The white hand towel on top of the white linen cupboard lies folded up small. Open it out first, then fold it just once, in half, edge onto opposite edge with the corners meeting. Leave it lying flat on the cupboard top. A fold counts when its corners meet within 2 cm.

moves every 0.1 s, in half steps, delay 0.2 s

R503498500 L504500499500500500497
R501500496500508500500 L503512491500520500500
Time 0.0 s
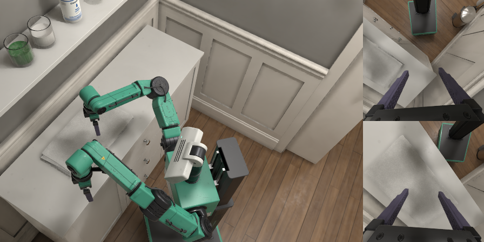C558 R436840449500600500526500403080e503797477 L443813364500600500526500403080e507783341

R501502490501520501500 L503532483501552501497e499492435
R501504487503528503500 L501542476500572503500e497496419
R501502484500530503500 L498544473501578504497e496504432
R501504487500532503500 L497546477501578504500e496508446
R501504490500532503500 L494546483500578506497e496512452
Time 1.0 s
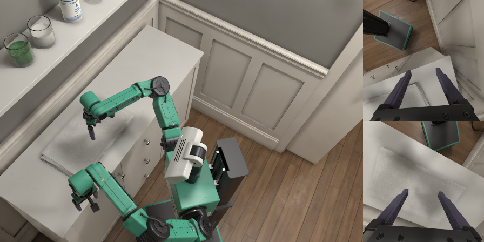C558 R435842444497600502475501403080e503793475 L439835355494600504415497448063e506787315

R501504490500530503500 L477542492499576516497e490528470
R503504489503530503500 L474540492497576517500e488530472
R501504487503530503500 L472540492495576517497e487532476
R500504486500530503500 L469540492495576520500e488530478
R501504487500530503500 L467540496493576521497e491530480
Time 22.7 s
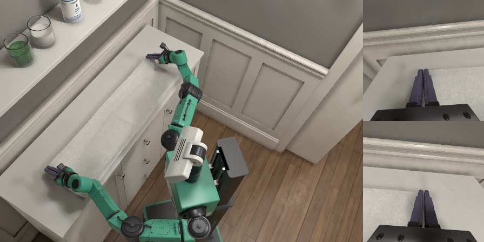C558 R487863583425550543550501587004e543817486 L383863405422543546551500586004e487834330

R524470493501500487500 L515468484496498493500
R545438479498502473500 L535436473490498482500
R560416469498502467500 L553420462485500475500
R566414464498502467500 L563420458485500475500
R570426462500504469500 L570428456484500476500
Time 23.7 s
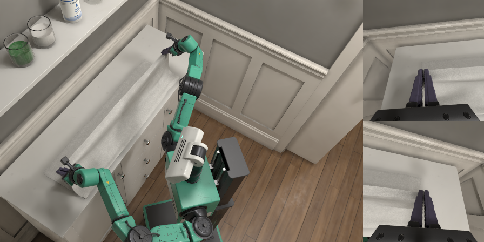C558 R512837570452577543549483585004e536784470 L407837390438569537551500586004e494807313

R588474455500506475500e423478479 L585474446488498480500
R597478449501506473500e435486481 L594480441487500479500
R600486446500506472500e442496485 L595488439487500479500
R600502446500508469500e441506495 L595504439486500478500
R597520449498510467500e436516502 L595520442485500475500
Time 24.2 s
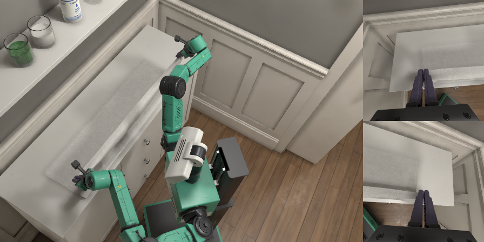C558 R534832557472585544548472583003e517778464 L428832378450581530551500586004e502800302

R594530449498510467500e450512499 L591530443484498473500
R594536449499510466500e472502492 L590536445484498476500
R591546449500510469500e469512498 L587546445484500476500
R586554452501512470500e456534516 L583554446486500478500
R573558462501512470500e449546526 L570560454486500478500
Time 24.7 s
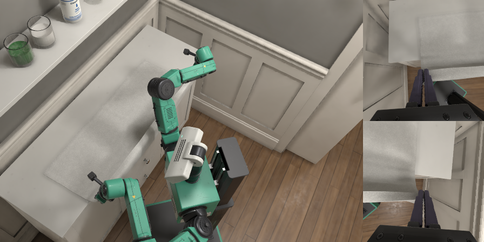C558 R558841543501590544546460579003e506781463 L453841364468593519550500586004e511800291

R560558469500512472500e454550528 L557560464487500479500
R548552477500510477500e465546525 L543552472488500483500
R538544481501508484500e475540520 L534544477491500489500
R529532484501504490500e486532517 L525532480496500493500
R522524488e496520513 L518524484
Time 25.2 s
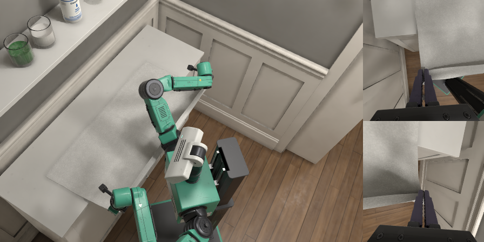C558 R571856535523588542544452575003e496792470 L466856356484598510551500586004e514803286

R515512496 L513514490
R508502500 L506504494
R504498501
hold
hold
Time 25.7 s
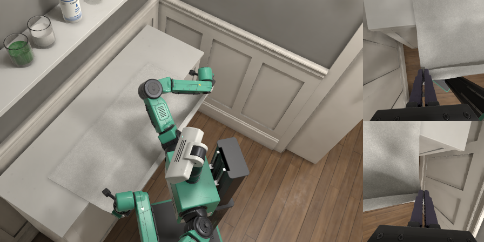C558 R574859534525587542544451575003e496795472 L469859354485599509551499586004e515805284

hold
R476464519503494508500 L475464512503500508500
R450432535503490520500 L445432528507500515500e486474526
R434424542502490524500 L430426538510500521500
R429432545502488527500 L426432539512498522500
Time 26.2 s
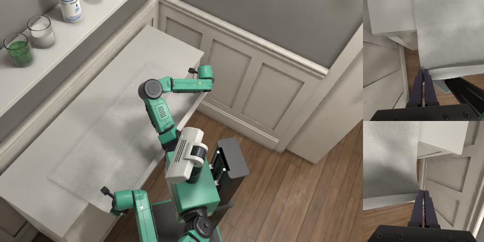C558 R569852537518588543545454576003e496793471 L464853357481597512551499586004e514803287

R429442542502488527500e531458483 L428440536512498522500
R436450541503490525500e552436467 L433448535512500522500
R438456541505490527500e555448475 L433458535512500522500
R434464542503490531500 L427466538513500527500
R426472545503490534500 L423472542515500528500
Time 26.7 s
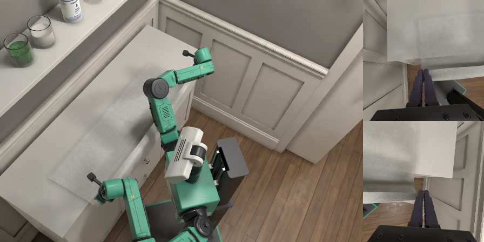C558 R550838548492589544547464580003e505783466 L445839368464591522551499586004e508799295

R422476549505490535500 L420476545516498529500
R423486548505490535500 L419488541516498529500e481510520
R424506546503492537500 L419506538516500529500
R426518548505492538500 L420518537516500529500
R424522549506494537500 L419522538516498529500
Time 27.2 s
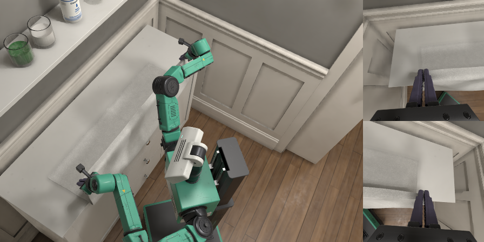C558 R529835560461581543549479584003e514784470 L424836380444576533551500586004e501803301

R426532548505496535500 L420530537515498528500
R431548545505498532500e516540535 L424546532513498527500
R436558543505498530500 L427560529513498524500
R437564542505498530500 L430564529513500524500
R452550532503500523500 L447550521509500520500
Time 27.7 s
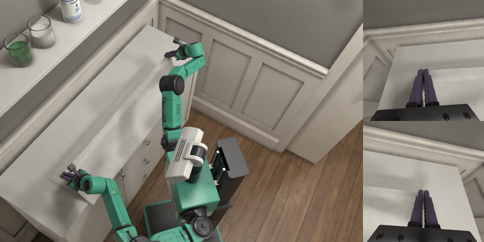C558 R509847572436565542549493587003e520793479 L403847391430558542550499586004e493815309

R480522517503502511500 L475524506
hold
hold
R506494500
hold
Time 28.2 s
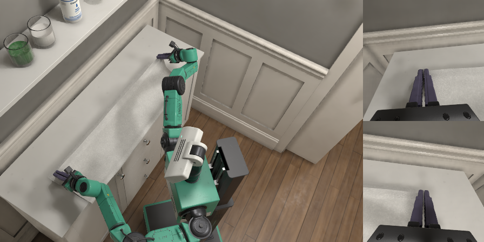C558 R502854576430557542550497587003e522799482 L396854395426550545551500586004e490824312

hold
hold
hold
hold
R485524507503502508500 L485524504503498508500
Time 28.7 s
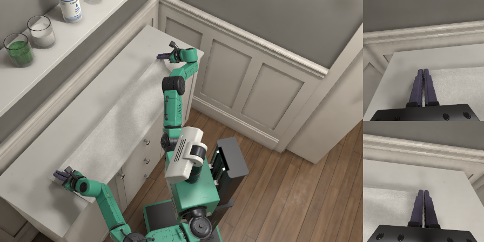C558 R502854576430557542550497587003e522799482 L396854395426550545551500586004e490824312

R465554513504500515500 L473554516507498513500
R459566511503500514500 L475566523506498511500
R466560503502502507500 L483560523503498508500
R476548496 L490550516
R484540493 L496540510
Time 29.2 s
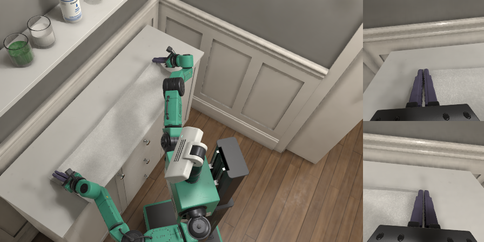C558 R494867578425550543550500587003e522806486 L391867400422543546551500586004e489837318

R491532494 L500532508
R493526496 L502526507
R490516502 L494514509
R485506507 L485506510
R479508513 L476506513
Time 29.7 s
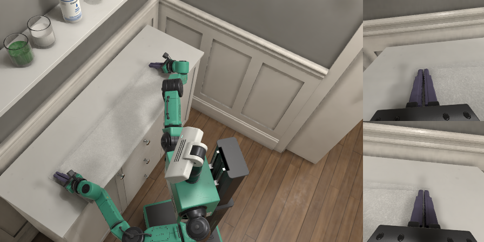C558 R491874578425550544550499586003e522809487 L390875403421542546550500586004e489843324

R475508515 L473506513
R476506513 L475506512
R478506512 L479506510
R485506507 L486506506
hold
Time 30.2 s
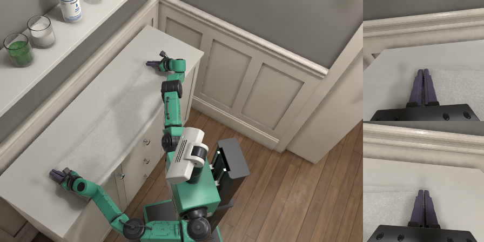C558 R486874581425550544550500586003e520813488 L384875406422542546551500586004e489842333

hold
L497506500
hold
hold
hold
hold
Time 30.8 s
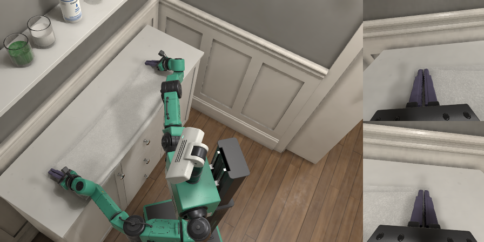C558 R485874581425550544550500586003e520814488 L384875406422542546551500586004e489842334

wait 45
R499492499 L499490499
R500476500 L500474497
R504462504 L497462489
R513454510 L497456477
R517454511 L495454473
R514460514 L493462476
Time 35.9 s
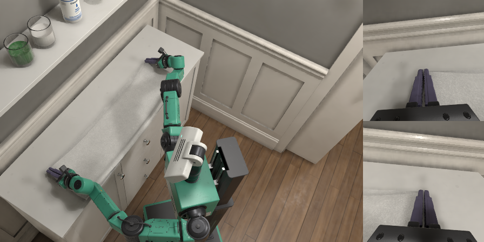C558 R486868583425551543550500587003e521811487 L383868405422542546550500586004e488836330

R500492517 L484492488
R485524516 L477522500
R480536512 L479534507
R486534503 L489534506
R491526492 L499526507
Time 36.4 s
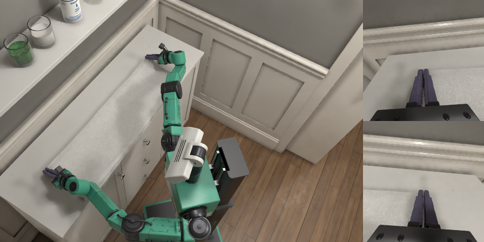C558 R484868586425551542550501587003e520818489 L379868405423543547551500586004e488835335

R491518486 L504520507
R494510486 L506512508
R496506487500500500513 L506506508500498500512
R497502492 L507502504
R500500494
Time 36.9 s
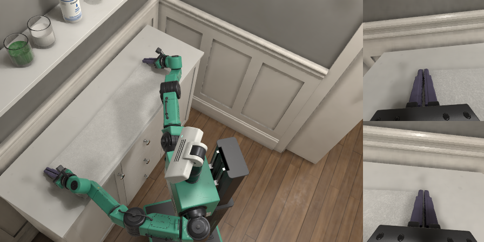C558 R481873584425550544550500586003e520815488 L379874408422543545550500587004e489839341

hold
R504492496500500500512 L506494497500500500512
R518466493e499480496 L517468488
R535438487500500500510 L528436477500502500511
R545422479 L538422467
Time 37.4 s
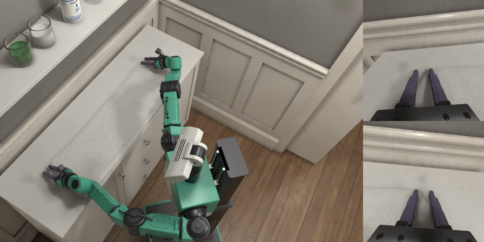C558 R482871583425550544550500586028e520813487 L380871407422543545550500587028e488838337

R549422478499500501511 L542422465501500501510
R548428479 L543424467
R548430482500498500511 L542426471500500500511
R548428482 L541428470
R544432481 L538432470
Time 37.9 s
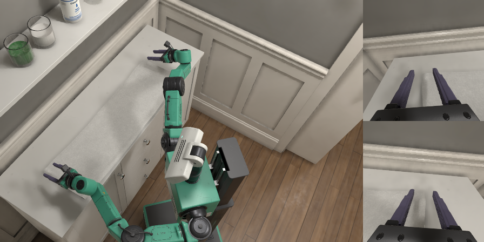C558 R494851578425550544550500586060e523799482 L391851398421542545550500587060e489826317

R528458485 L525456480
R511484494
L503498500
hold
hold
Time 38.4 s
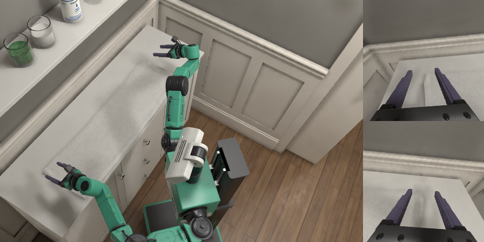C558 R500842576425550543550500587060e525795480 L396842395421542545550500587060e491819311

hold
hold
hold
L501496499
hold
